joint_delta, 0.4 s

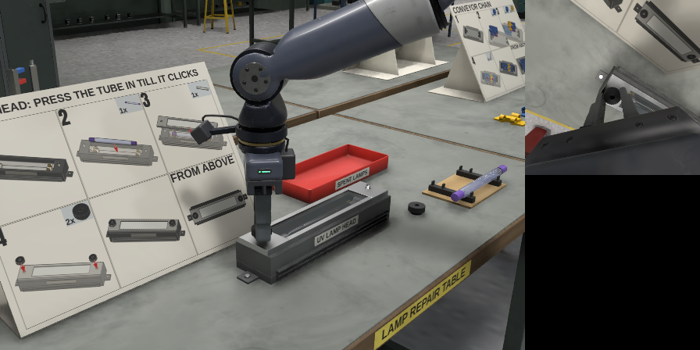R joints 8 49 65 0 66 164, 604 -78 924, 0 0 -100, 14 -99 0, 28. Torso joints 496. Base. Camera 548 700 1316, 7 -93 -37, -100 -7 0

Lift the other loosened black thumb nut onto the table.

R500494504500498304472 B500500500
